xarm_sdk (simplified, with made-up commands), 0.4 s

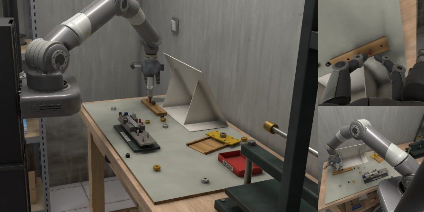R 555 507 83, 2 8 -100, 30 95 8, 18, tips 0 -21 175, 30 125 156, 0 20 178, -30 125 157. Base. Camera 54 -1498 707, 25 91 -32, 97 -25 3
arm.set_servo_cartesian([555.2, 507.4, 83.1, 175.5, 0.0, 162.2])
arm.set_gripper_position(100)
arm.move_thumb(0.0, -21.5, 175.4)
arm.move_index(30.3, 125.2, 156.4)
arm.move_middle(0.0, 19.7, 177.7)
arm.move_ring(-30.3, 124.5, 156.9)
base.move(0.0, 0.0, 0.0)

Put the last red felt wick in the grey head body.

arm.set_servo_cartesian([555.0, 507.7, 73.4, 175.5, 0.0, 162.2])
arm.set_gripper_position(101)
arm.move_thumb(0.0, -21.6, 175.3)
arm.move_index(30.3, 125.3, 156.1)
arm.move_middle(0.0, 19.3, 177.8)
arm.move_ring(-30.3, 124.7, 156.8)
